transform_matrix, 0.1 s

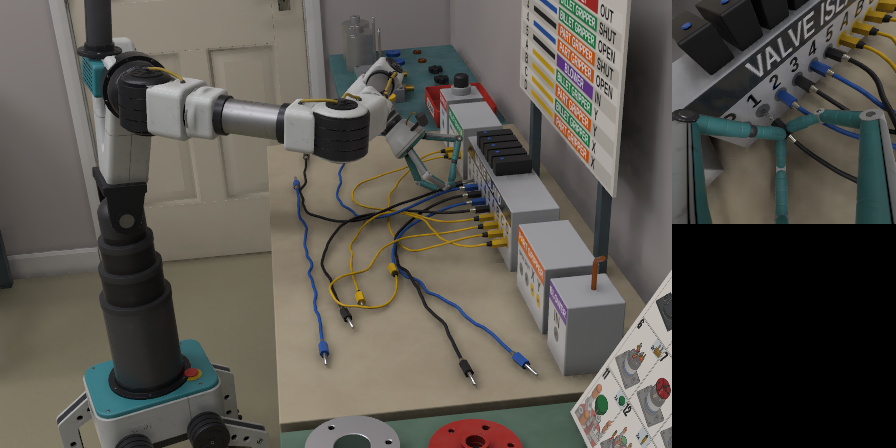R 672 -329 27, 50 -56 -66, -82 -6 -57, 7, tips 0 -4 158, 12 4 166, -12 2 166. Base. Camera -250 -1906 877, 33 83 -45, 91 -40 -6
matrix: -0.277 -0.822 0.498 0.672 -0.826 -0.061 -0.561 -0.329 0.491 -0.567 -0.661 0.027; gripper: 0.007; thumb: 0.000 -0.004 0.158; index: 0.012 0.004 0.166; middle: -0.012 0.002 0.166
base: 0.000 0.000 0.000

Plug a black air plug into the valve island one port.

matrix: -0.259 -0.807 0.531 0.679 -0.824 -0.102 -0.557 -0.330 0.503 -0.582 -0.639 0.032; gripper: 0.000; thumb: 0.000 -0.004 0.159; index: -0.001 0.000 0.159; middle: -0.001 -0.003 0.159
